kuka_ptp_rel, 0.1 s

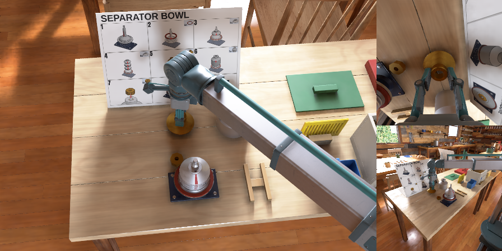R joints 53 86 198 207 0 -86 141, 574 -686 860, 0 0 -100, -23 -97 0, 37. Torso joints 664. Camera 652 -24 1942, -8 -50 -86, -99 11 2

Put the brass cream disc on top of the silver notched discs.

PTP_REL {A1 -0.57, A2 1.55, A3 -6.6, A4 -6.7, A5 0.00, A6 -1.56, A7 0.58}
GRIP(1.3)
